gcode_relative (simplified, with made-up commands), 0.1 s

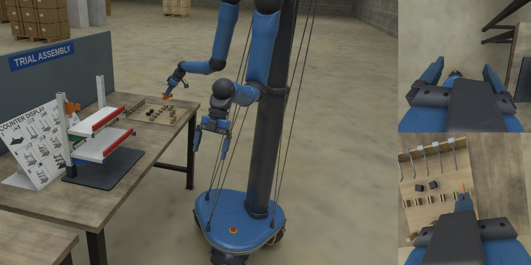R 339 -602 855, 42 -25 -87, -50 -87 1, 2. L 378 513 1007, 24 25 -94, 77 -64 3, 94. Base. Camera 683 1439 1537, -25 -87 -42, -97 25 4

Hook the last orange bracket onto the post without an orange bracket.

T1 G91 G1 X10.3 Y16.5 Z9.3 A0.0 B0.0 C0.0 S0.0
